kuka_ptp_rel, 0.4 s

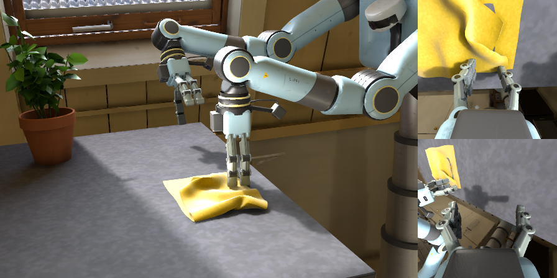R joints 59 -5 49 34 -104 8, 630 -56 87, -6 57 -82, 8 -81 -58, 104. L joints 46 -5 67 -4 -110 -4, 602 203 11, 3 1 -100, -11 -99 -2, 49. Torso joints 461. Camera 909 1121 380, -26 -92 -28, -96 28 -5

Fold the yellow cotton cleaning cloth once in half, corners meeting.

R: PTP_REL {A1 -0.12, A2 -0.03, A3 0.28, A4 -0.01, A5 -0.11, A6 0.07}
L: PTP_REL {A1 1.66, A2 -0.29, A3 1.43, A4 -0.51, A5 -3.19, A6 1.89}
L: GRIP(48.7)
